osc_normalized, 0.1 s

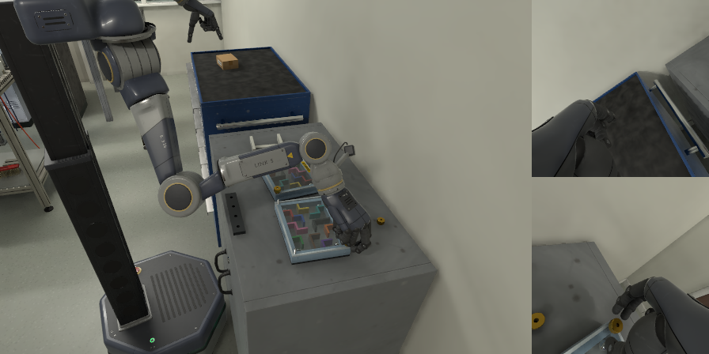R 431 -574 51, -1 0 -100, 30 -95 -1, 31, tips 15 24 124, 24 69 125, 6 70 125, -10 40 66, -21 39 60. L 401 291 302, 0 0 -100, -99 12 0, 71, tips 15 12 123, 15 -104 124, 6 -44 74, -10 -41 66, -21 -39 60. Base. Camera 17 -979 643, 36 72 -60, 90 -45 0

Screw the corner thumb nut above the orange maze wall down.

[0.000, 0.000, 0.000, 0.001, 0.004, 0.232, 0.36, 0.000, 0.000, 0.000, 0.000, 0.000, 0.000, 0.000, 0.000, 0.000, 0.000, 0.000, 0.000, 0.000, 0.000, 0.000, 0.000, 0.000, 0.000, 0.000, 0.000, 0.000, -0.48, 0.000, 0.000, 0.000, 0.000, 0.000, 0.000, 0.000, 0.000, 0.000, 0.000, 0.000, 0.000, 0.000, 0.000, 0.000, 0.000, 0.000, 0.000]
